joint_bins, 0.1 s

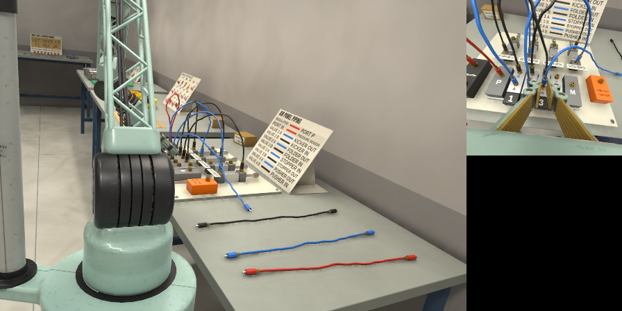R joints -23 37 115 -69 50 142, 780 56 107, 34 -63 -70, -88 -47 0, 13. Torso joints 19. Base. Camera -617 -176 534, 96 -1 -29, 3 -99 13

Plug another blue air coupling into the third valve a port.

128 128 128 128 128 128 0 128 128 128 128
